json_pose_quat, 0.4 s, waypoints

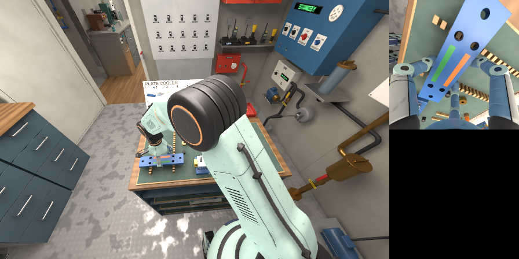R 405 352 57, 0 0 -100, 100 2 0, 66, tips 0 -46 147, 32 22 147, -32 22 147. Base. Head -5 49. Camera 46 204 680, 66 -5 -75, -8 -100 0
{"arm": {"position": [0.405, 0.352, 0.057], "rotation": [0.000, 0.699, 0.715, 0.003], "gripper": 0.066, "thumb": [0.000, -0.046, 0.147], "index": [0.032, 0.022, 0.147], "middle": [-0.032, 0.022, 0.147]}, "base": [0.000, 0.000, 0.000], "head": [-0.080, 0.849]}

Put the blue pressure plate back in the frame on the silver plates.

{"arm": {"position": [0.404, 0.339, 0.150], "rotation": [0.000, 0.699, 0.715, 0.002], "gripper": 0.051, "thumb": [0.000, -0.013, 0.137], "index": [0.022, 0.000, 0.141], "middle": [-0.024, 0.003, 0.142]}}
